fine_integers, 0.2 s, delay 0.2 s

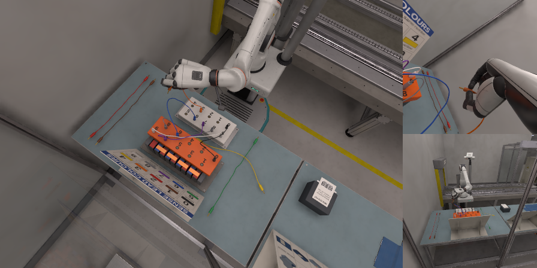R 548 -196 287, 8 -67 -73, 55 -58 60, 0, tips 25 52 154, 26 79 157, 9 64 89, -14 61 80, -31 59 72. Base. Camera 943 160 1113, -32 -14 -94, -53 85 5
54799,-19640,28724,22903,7299,-1781,0,2455,5155,15417,2599,7864,15652,923,6410,8933,-1407,6113,7964,-3143,5908,7236,0,0,0

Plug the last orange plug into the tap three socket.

58287,-12209,32495,19819,11755,-4134,39,2557,5720,15206,2696,7284,15352,920,6414,8926,-1504,6103,7981,-3038,5921,7320,-1,3,0
